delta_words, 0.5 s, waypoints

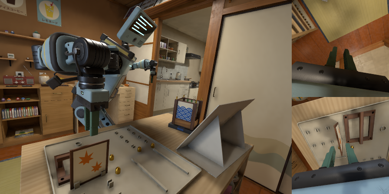R -144 178 361, 0 100 1, -67 -1 74, 30. L 77 120 1527, 0 100 0, -3 0 100, 20. Base. Camera 360, 2 19 98, 100 -9 0

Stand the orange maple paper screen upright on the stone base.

R down 58 near 1 cw 1 L right 0 B500500500
